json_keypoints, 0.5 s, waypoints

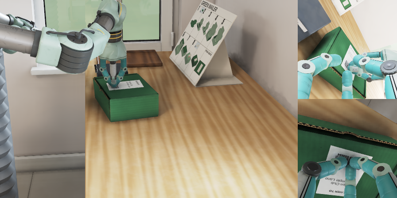R 554 -3 868, 4 14 -99, 24 96 14, 6, tips 0 -9 146, 8 8 148, -5 10 148. L 469 97 927, 94 -14 -32, 32 -4 95, 23, tips 0 19 147, 17 -10 146, -17 -10 146. Base. Camera 237 -1470 1355, 27 90 -34, 96 -29 0
{"right": {"points": [549.3, -18.9, 987.3, 550.6, -14.9, 866.6, 556.7, 9.6, 870.2], "thumb": [0.0, -9.4, 145.9], "index": [8.2, 8.5, 147.6], "middle": [-5.2, 9.7, 147.7]}, "left": {"points": [356.8, 113.5, 965.5, 476.0, 96.0, 947.4, 462.5, 97.8, 907.0], "thumb": [0.0, 19.1, 146.6], "index": [17.2, -9.6, 146.1], "middle": [-16.6, -9.7, 146.4]}, "base": [0.0, 0.0, 0.000]}

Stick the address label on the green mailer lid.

{"right": {"points": [550.2, -26.3, 985.7, 551.6, -21.7, 865.2, 557.4, 1.3, 868.5], "thumb": [0.0, -9.0, 147.0], "index": [5.9, 7.7, 146.6], "middle": [-3.7, 9.8, 147.3]}, "left": {"points": [356.6, 113.2, 965.6, 475.8, 95.7, 947.5, 462.3, 97.5, 907.1], "thumb": [0.0, 18.3, 146.2], "index": [17.1, -9.6, 146.1], "middle": [-17.3, -10.0, 146.6]}, "base": [0.0, -0.1, -0.001]}
